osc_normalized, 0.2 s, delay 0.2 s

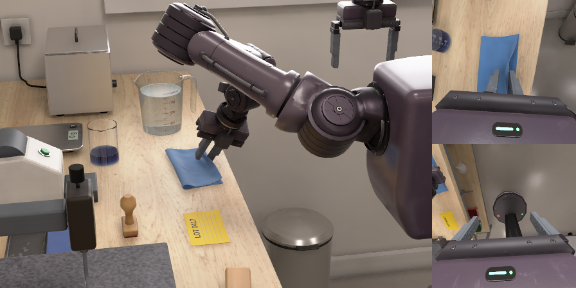R 371 61 286, 0 0 -100, 0 -100 0, 110. L 513 376 27, 40 36 -84, 8 -93 -36, 20. Camera -1002 606 752, 90 -15 -41, -17 -99 -1

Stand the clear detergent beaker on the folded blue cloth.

[0.005, -0.006, -0.001, 0.000, 0.000, 0.000, -1.00, 0.013, -0.074, 0.001, -0.065, -0.005, 0.000, 0.64]
